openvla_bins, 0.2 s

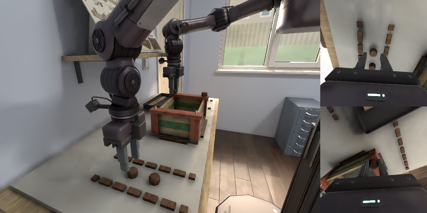R 69 -80 754, 2 94 34, 68 -27 68, 26. L -78 140 388, 3 94 34, 37 -32 87, 40. Camera 323, -3 -94 -34

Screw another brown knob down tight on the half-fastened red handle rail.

127 127 129 129 128 128 0 128 127 128 128 128 128 92
